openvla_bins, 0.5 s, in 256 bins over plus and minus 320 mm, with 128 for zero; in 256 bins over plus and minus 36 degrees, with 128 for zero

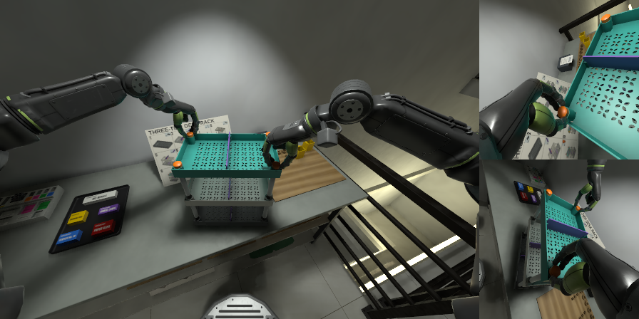R 107 9 459, 0 73 69, -88 -33 34, 19, tips 15 29 124, 24 64 125, 6 62 124, -10 43 56, -22 41 51. L -180 -97 571, 0 73 69, -60 55 -58, 18, tips 14 -29 124, 24 -63 125, 6 -62 125, -10 -43 56, -22 -42 51. Base. Head 0 43. Camera 687, 0 -73 -68

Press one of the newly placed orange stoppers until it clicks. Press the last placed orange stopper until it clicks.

128 128 128 128 128 128 94 128 125 128 128 131 128 128 131 128 128 127 131 128 127 130 128 128 128 128 128 128 107 128 132 128 128 124 128 128 124 128 128 129 131 128 129 130 128 128 128 128 128
